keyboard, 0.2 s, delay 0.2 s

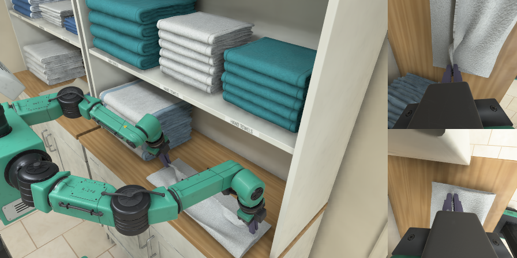R 187 767 612, 19 96 19, -67 27 -69, 4. L -104 766 925, 21 94 27, -56 34 -76, 4. Camera 810, 0 55 84, 100 0 0

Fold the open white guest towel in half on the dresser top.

R> d3 f1 w2 x1 L> w1 x1
